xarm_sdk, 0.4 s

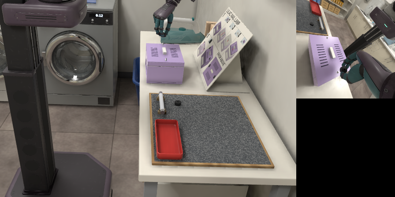R 490 251 168, 0 0 -100, -72 -69 0, 17, tips 15 29 124, 23 61 125, 6 61 125, -10 43 56, -22 42 51. Base. Camera 369 -1260 685, 4 86 -50, 100 -1 5
arm.set_servo_cartesian([489.7, 251.0, 168.1, 179.9, -0.1, -46.0])
arm.set_gripper_position(154)
arm.move_thumb(15.4, 29.0, 124.2)
arm.move_index(23.3, 61.5, 125.5)
arm.move_middle(6.1, 61.4, 125.1)
arm.move_ring(-10.1, 43.3, 55.5)
arm.move_little(-21.9, 41.8, 50.9)
base.move(0.0, 0.0, 0.0)

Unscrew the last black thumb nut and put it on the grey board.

arm.set_servo_cartesian([498.1, 193.5, 168.1, 179.8, -0.2, -79.7])
arm.set_gripper_position(21)
arm.move_thumb(17.6, 50.3, 117.2)
arm.move_index(21.9, 50.7, 122.0)
arm.move_middle(6.0, 52.9, 121.5)
arm.move_ring(-10.4, 42.8, 55.7)
arm.move_little(-21.3, 41.3, 51.3)
base.move(-0.1, 0.0, 0.0)
